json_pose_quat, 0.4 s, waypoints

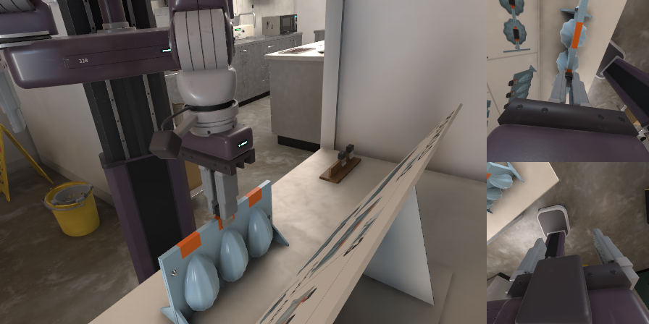R 331 -249 286, 0 0 -100, 0 -100 0, 94. L 451 23 139, 0 0 -100, -93 -38 0, 13. Base. Camera 801 -109 388, -81 40 -44, 47 88 -7
{"right": {"position": [0.331, -0.249, 0.286], "rotation": [0.001, -1.000, 0.000, 0.001], "gripper": 0.094}, "left": {"position": [0.451, 0.023, 0.139], "rotation": [0.001, 0.830, -0.557, 0.000], "gripper": 0.013}, "base": [0.000, 0.000, 0.000]}

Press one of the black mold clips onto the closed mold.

{"right": {"position": [0.332, -0.249, 0.285]}, "left": {"position": [0.451, 0.025, 0.146], "gripper": 0.000}}
